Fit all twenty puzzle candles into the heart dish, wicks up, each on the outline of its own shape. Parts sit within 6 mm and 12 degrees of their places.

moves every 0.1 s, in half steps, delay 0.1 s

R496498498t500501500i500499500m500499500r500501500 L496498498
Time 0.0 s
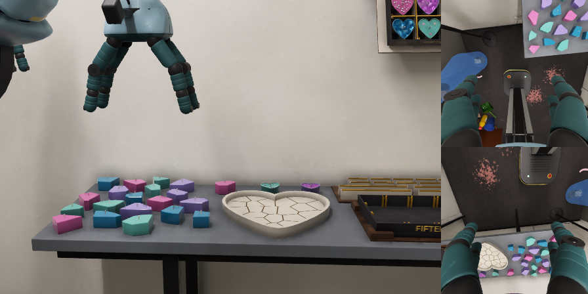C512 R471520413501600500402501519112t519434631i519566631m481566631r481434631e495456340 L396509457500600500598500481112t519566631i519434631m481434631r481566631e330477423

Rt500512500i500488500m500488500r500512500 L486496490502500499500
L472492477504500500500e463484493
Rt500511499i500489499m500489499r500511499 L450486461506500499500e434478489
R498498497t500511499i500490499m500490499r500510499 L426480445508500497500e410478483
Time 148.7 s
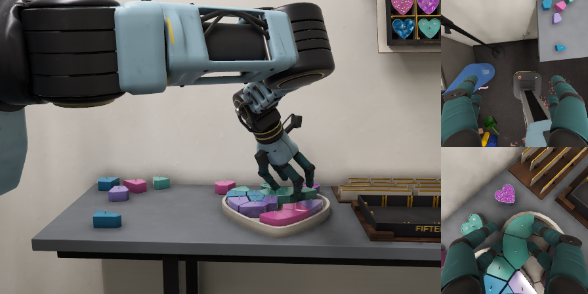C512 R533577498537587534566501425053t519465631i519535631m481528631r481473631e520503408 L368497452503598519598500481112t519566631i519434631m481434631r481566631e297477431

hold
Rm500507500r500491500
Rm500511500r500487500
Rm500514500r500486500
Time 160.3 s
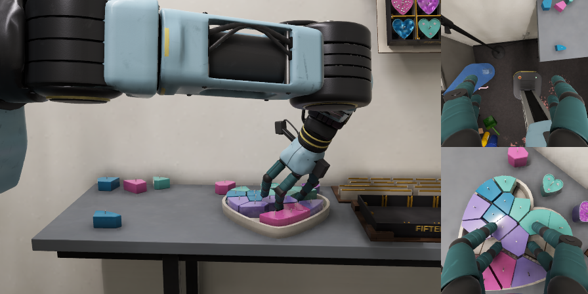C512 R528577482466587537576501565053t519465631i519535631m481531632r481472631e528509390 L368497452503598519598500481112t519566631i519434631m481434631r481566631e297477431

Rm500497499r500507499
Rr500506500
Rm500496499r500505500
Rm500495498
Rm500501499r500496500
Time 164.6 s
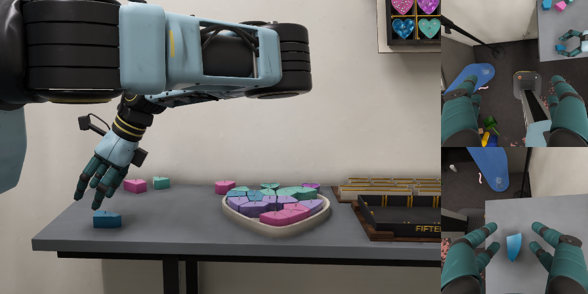C512 R436572471450587506514501599053t519465631i519535631m481533631r481467631e515508413 L368497452503598519598500481112t519566631i519434631m481434631r481566631e297477431

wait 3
R501518497t500505500i500495500m500495500r500505500
R500536496
R500544496t500505500i500495500
R501538497m500497500r500503500
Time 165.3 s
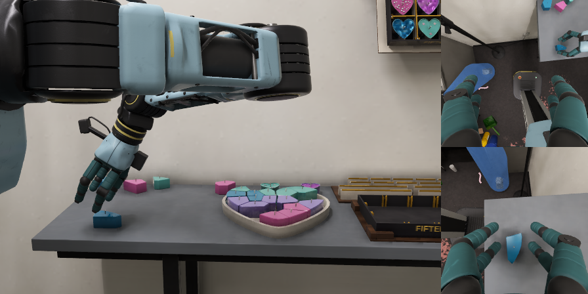C512 R436574471450586506514501599047t519469631i519532631m481530631r481470631e515509413 L368497452503598519598500481112t519566631i519434631m481434631r481566631e297477431

R501524497500500500500t500508498i500488498m500488497r500512498
Rt500503499i500496499m500496499r500504499
Rt500499500i500500501m500502500r500498500
Ri500504501m500506501r500494501
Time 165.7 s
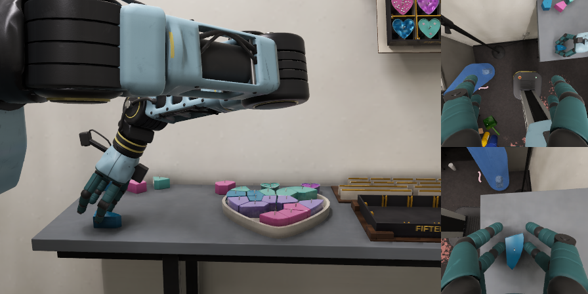C512 R436579471450586506513501599033t519475630i519524630m481523630r481477630e514511414 L368497452503598519598500481112t519566631i519434631m481434631r481566631e297477431

hold
hold
Rm500492500r500508500
hold
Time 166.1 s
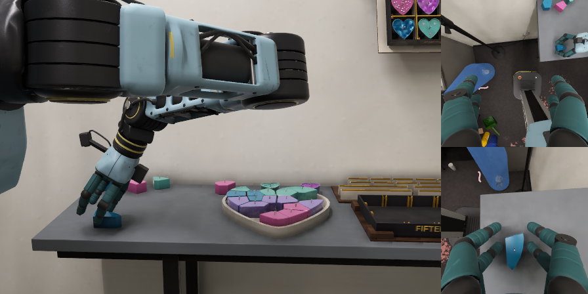C512 R436580471450587506514501599040t519472631i519528631m481528631r481472631e514511414 L368497452503598519598500481112t519566631i519434631m481434631r481566631e297477431

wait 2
Rm500494500r500505500
Rm500492499r500508499
Rm500490499r500510499
Rm500489498r500511498
Rm500487497r500512496
Rm500486495r500513495
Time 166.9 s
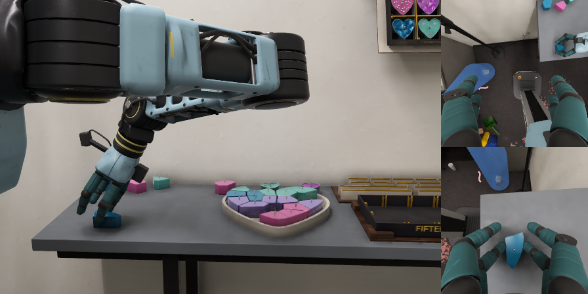C512 R437579471450587506514501599040t519472631i519528631m481521632r481479632e514511414 L368497452503598519598500481112t519566631i519434631m481434631r481566631e297477431

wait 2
R501488497
R501474497
R501454497
R504442500
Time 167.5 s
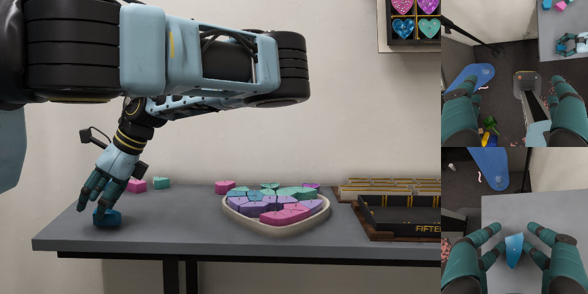C512 R437577471450587506514501599040t519472631i519528631m481521632r481479632e515511414 L368497452503598519598500481112t519566631i519434631m481434631r481566631e297477431

R528442504500508500500
R560450510500518500500
R601464515500530500500
R631476522500538500500
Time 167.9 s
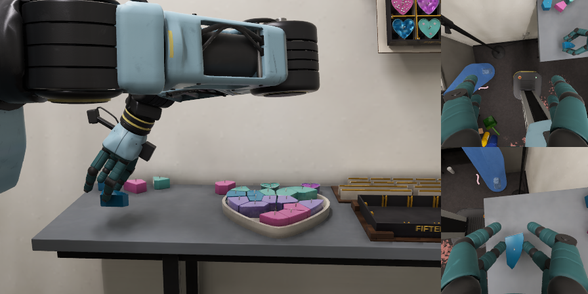C512 R443568472451587509520501598040t519472631i519528631m481521632r481479632e517507411 L368497452504598519598500480112t519566631i519434631m481434631r481566631e297477431

R652484528500544500500e539490434
R660490530500546500500e534488434
R661494532500548500500
R659498533499548498500
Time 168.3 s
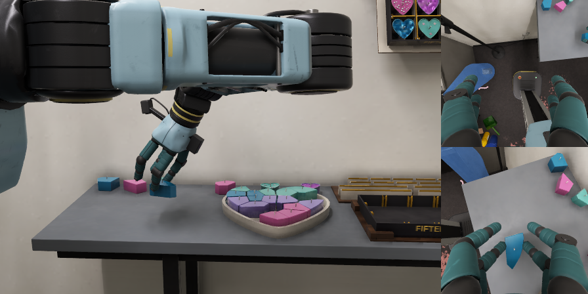C512 R468565477454586521544501590040t519472631i519528631m481521632r481479632e525505399 L368497452503598519598500480112t519566631i519434631m481434631r481566631e297477431

R662500534499550498500
R664502533499550498500
R666502529500550500500
R668500528502550499500
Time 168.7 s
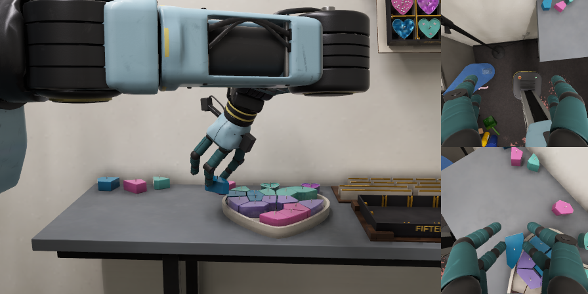C512 R495565484462586533568502574040t519472631i519528631m481521632r481479632e528505392 L368497452503598519598500481112t519566631i519434631m481434631r481566631e297477431

R668502528501550497500
R668504528501550497500e495500519
R662504529501548497500e490502530
R652502528501546497500e485502544
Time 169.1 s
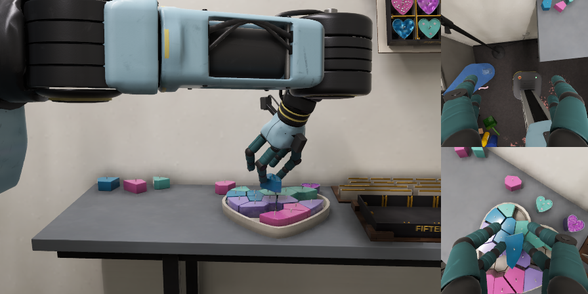C512 R520566488471586541584502555040t519472631i519528631m481521632r481479632e528506391 L368497452503598519598500480112t519566631i519434631m481434631r481566631e297476431

R623506520501536497500
R588510513501528497500
R549510507
R521506503
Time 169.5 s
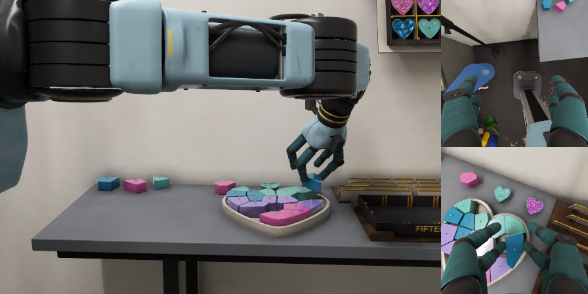C512 R544567493481586547594502533040t519472631i519528631m481521632r481479632e525506397 L368497452503598519598500481112t519566631i519434631m481434631r481566631e297476431

hold
hold
hold
hold
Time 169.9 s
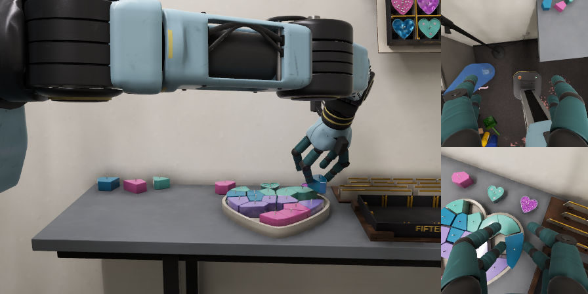C512 R546568493483586547595502532040t519472631i519528631m481521632r481479632e525507398 L368497452503598519598500481112t519566631i519434631m481434631r481566631e297476431

hold
hold
R494496499
hold
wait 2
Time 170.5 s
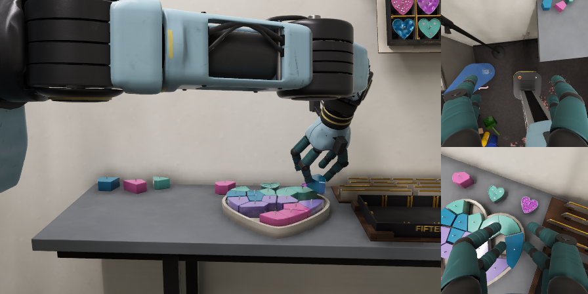C512 R546568493483587547595501532040t519472631i519528631m481521632r481479632e525507398 L368497452503598519598500481112t519566631i519434631m481434631r481566631e297476431

R499498498
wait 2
R498504497500498500500
R498510497500496500500
R496512498
R496512498
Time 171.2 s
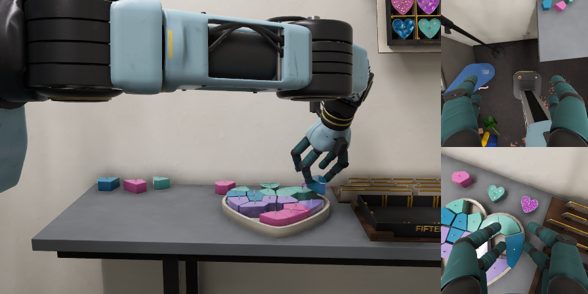C512 R546569493483586547595501532040t519472631i519528631m481521632r481479632e525507399 L368497452503598519598500481112t519566631i519434631m481434631r481566631e297476431

R497510499
R499510498
R497510499
R494512499500502500500
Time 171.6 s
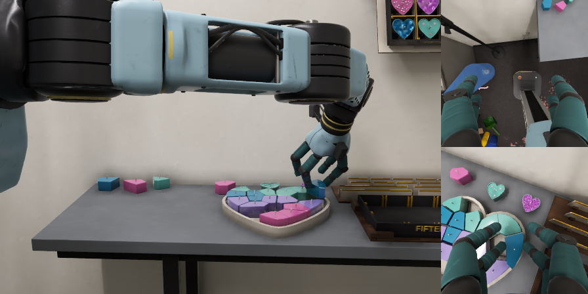C512 R546571493482587547594501533040t519472631i519528631m481521632r481479632e524508399 L368497452503598519598500481112t519566631i519434631m481434631r481566631e297476431

R494512499
R495512496
R498512497
R498514497
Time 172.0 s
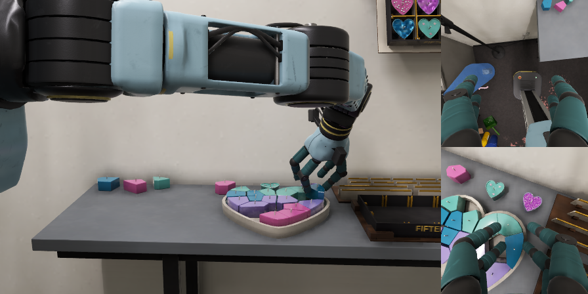C512 R545574493482587547595502532040t519472631i519528631m481521632r481479632e524509399 L368497452503598519598500481112t519566631i519434631m481434631r481566631e297476431

R501516497
R501516497
R501510497
hold
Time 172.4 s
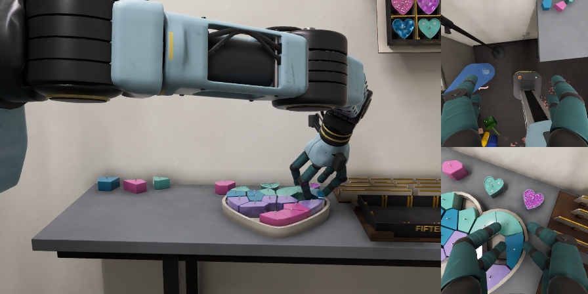C512 R545576493482587547595502533040t519472631i519528631m481521632r481479632e524511400 L368497452503598519598500481112t519566631i519434631m481434631r481566631e297476431

R499500498m500499499r500503499
Rr500504499
Rm500497498r500506498
Rm500496498r500509497
Rm500505499r500498499
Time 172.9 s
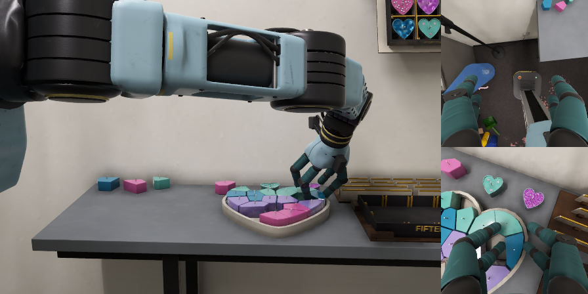C512 R545577493482587547595502532040t519472631i519528631m481522631r481478632e523511400 L368497452503598519598500481112t519566631i519434631m481434631r481566631e297476431

Rm500508500r500493499
Rm500511500r500489500
Rm500504501
Rm500499501r500498501
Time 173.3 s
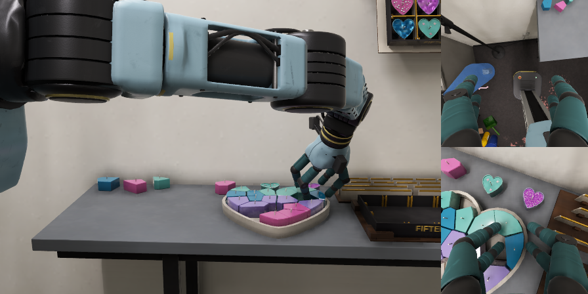C512 R546577493482587547595502532040t519472631i519528631m481527631r481475631e523511400 L368497452503598519598500481112t519566631i519434631m481434631r481566631e297476431

Rr500503500
Rm500497500
hold
hold
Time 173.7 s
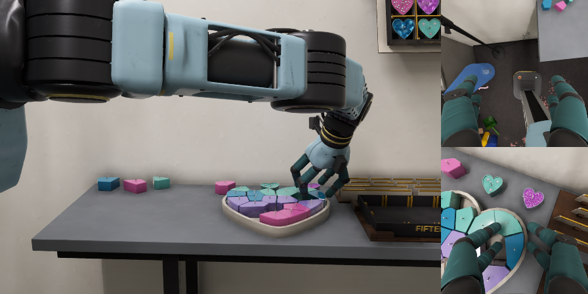C512 R546577493482587547595502532040t519472631i519528631m481527631r481472631e523511400 L368497452503598519598500480112t519566631i519434631m481434631r481566631e297476431

hold
R499488498
R499476498
R496462498
R492454498
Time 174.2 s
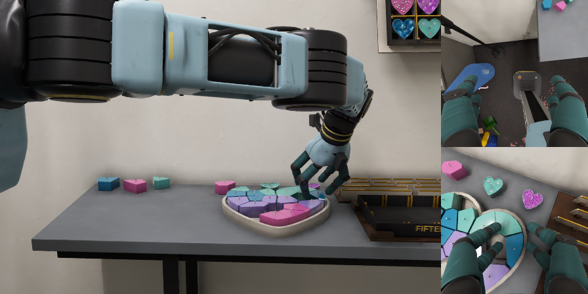C512 R546576493482587547595502532040t519472631i519528631m481527631r481473631e524510400 L368497452503598519598500481112t519566631i519434631m481434631r481566631e297476431

R468448506500504500500
R441448518499508498500
R405460533499514498500
R381472543497516499500
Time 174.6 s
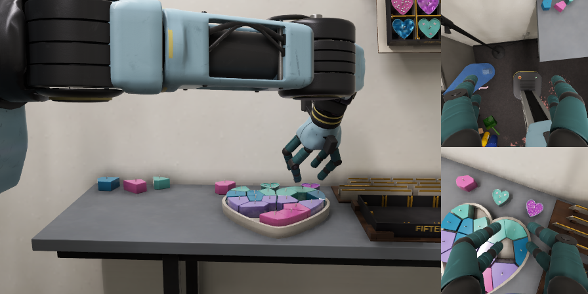C512 R540567495485587547596501530040t519472631i519528631m481527631r481473631e525507398 L368497452503598519598501481112t519566631i519434631m481434631r481566631e297476431

R362482550498520501500e487476532
R354486553498520501500
R351490552498522501500
R348494552497522499500
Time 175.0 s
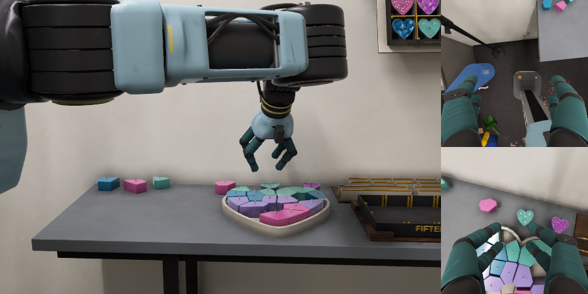C512 R517564504490588547598501518040t519472631i519528631m481527631r481473631e523503402 L368497452503598519598500481112t519566631i519434631m481434631r481566631e297477431

R348496552497522499500
R347500553497522499500
R345504554498522501500
R346510555500522500500
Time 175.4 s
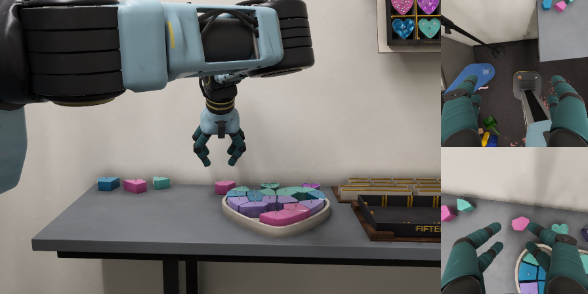C512 R491564513497589546600501505040t519472631i519528631m481527631r481473631e515500414 L368497452503598519598501481112t519566631i519434631m481434631r481566631e297477431

R352516554500522500500
R363522552500520500500
R389532541500516500500
R419540529500512500500
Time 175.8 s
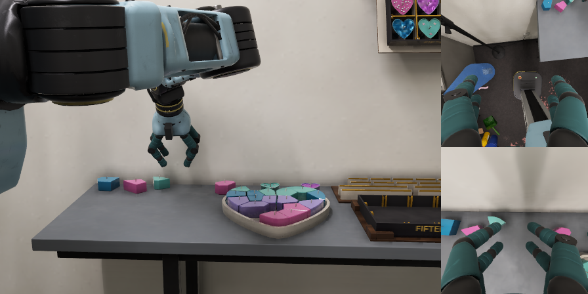C512 R467567523502589545600501493040t519472631i519528631m481527631r481473631e498501428 L368497452503598519598500481112t519566631i519434631m481434631r481566631e297477431

R455534514
hold
R497506499
R501500497
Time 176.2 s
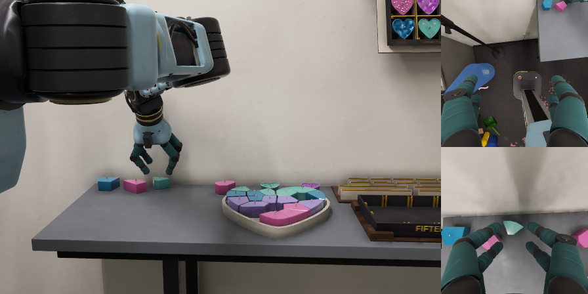C512 R459572525504589545599501489040t519472631i519528631m481527631r481473631e487505433 L368497452503598519598500480112t519566631i519434631m481434631r481566631e297477431

hold
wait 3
R504498495
hold
hold
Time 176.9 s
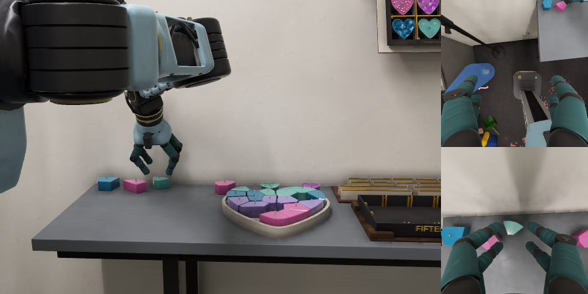C512 R459572525504589545599501489040t519472631i519528631m481527631r481473631e488505433 L368497452504598519598500481112t519566631i519434631m481434631r481566631e297477431

hold
Rt500494500i500506500m500510500r500490500
Rm500517500r500483500
Rm500517500r500483500
Rm500517499r500483499
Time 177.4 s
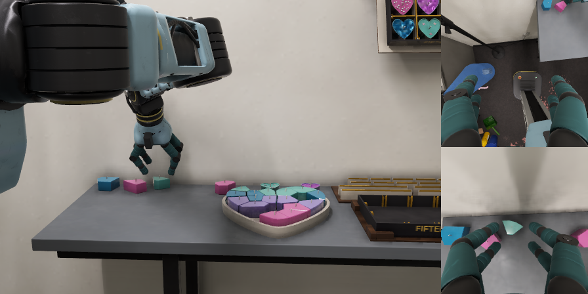C512 R459572525504589545599501489048t519468631i519531631m481534632r481465631e488505433 L368497452504598519598500481112t519566631i519434631m481434631r481566631e297477431

Rm500517498r500483498
Rm500517497r500483497
Rm500517496r500483496
Rm500515495r500486496
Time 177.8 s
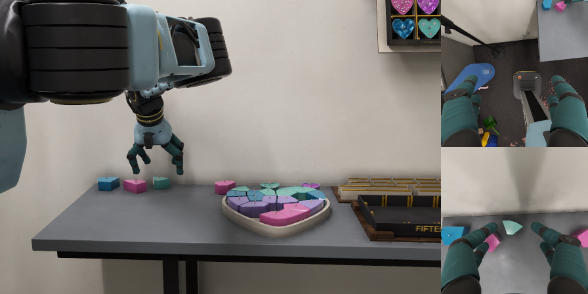C512 R459572525504589545599501489051t519466631i519533631m481555630r481445630e488505433 L368497452504598519598500481112t519566631i519434631m481434631r481566631e297477431

Rm500512496r500489496
Rm500509497r500491497
Rm500506498r500493498
Rm500505499r500495499
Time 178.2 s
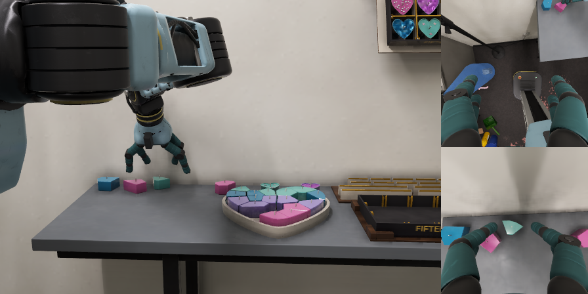C512 R459572525504589545599501489051t519466631i519533631m481570626r481430625e488505433 L368497452504598519598500481112t519566631i519434631m481434631r481566631e297477431

Rm500505499r500495499
Rm500505498r500495498
R501502497m500505498r500495498
R501508497500502500500m500505498r500495498
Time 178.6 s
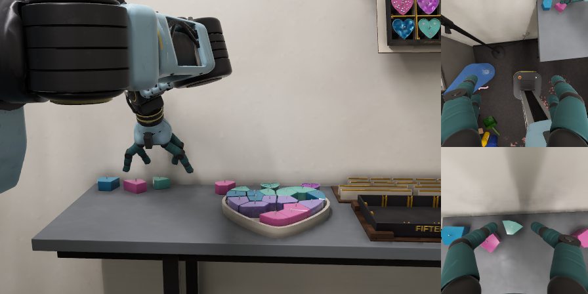C512 R459572525504589545599501489051t519466631i519533631m481576624r481424624e488505433 L368497452504598519598500481112t519566631i519434631m481434631r481566631e297477431

R501516497m500505498r500495498
R499528498m500504498r500495498
R499538498m500505498r500495498
R499544498m500504498r500495497
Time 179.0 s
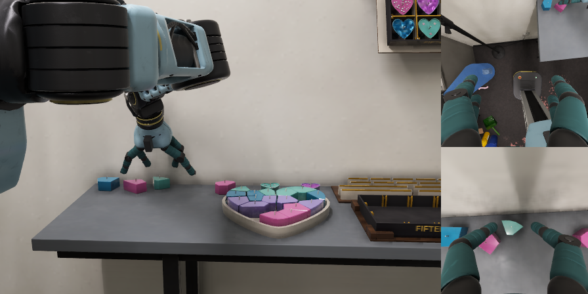C512 R459575525505589545599501488051t519466631i519533631m481582622r481418621e487506433 L368497452504598519598500481112t519566631i519434631m481434631r481566631e297477431

R499542498m500505497r500495496
R501540497m500505496r500494496
R499530498m500505496
Rr500497497
